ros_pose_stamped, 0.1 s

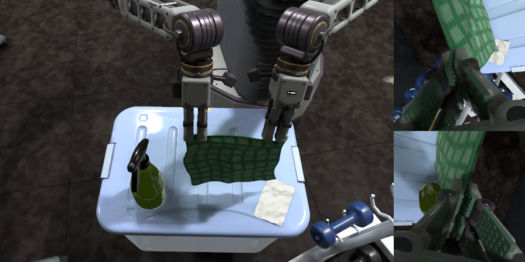R 670 -409 667, 35 -8 -93, 91 -20 36, 4. L 702 -232 668, 38 -17 -91, -89 19 -41, 2. Camera 1094 -486 1276, -57 11 -81, 17 98 1
right_pose: {position: {x: 0.6696, y: -0.4087, z: 0.6668}, orientation: {x: 0.766, y: 0.617, z: 0.113, w: 0.141}}
right_gripper: {position: 0.0038}
left_pose: {position: {x: 0.7017, y: -0.2324, z: 0.6678}, orientation: {x: -0.608, y: 0.765, z: -0.189, w: 0.099}}
left_gripper: {position: 0.0021}

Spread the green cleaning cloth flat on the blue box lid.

right_pose: {position: {x: 0.6696, y: -0.4089, z: 0.6669}, orientation: {x: 0.766, y: 0.617, z: 0.112, w: 0.142}}
right_gripper: {position: 0.0058}
left_pose: {position: {x: 0.7018, y: -0.2317, z: 0.6679}, orientation: {x: -0.608, y: 0.765, z: -0.188, w: 0.100}}
left_gripper: {position: 0.0000}
